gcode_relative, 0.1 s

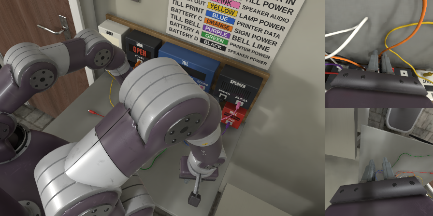R 270 -282 206, 13 6 -99, -43 90 0, 24. L 577 65 31, 48 4 -87, 0 100 5, 11. Base. Camera -50 -307 896, 57 26 -78, 48 -88 6

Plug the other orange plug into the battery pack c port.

T2 G91 G1 X0.9 Y0.4 Z-0.1 A0.0 B0.0 C0.0 S0.0
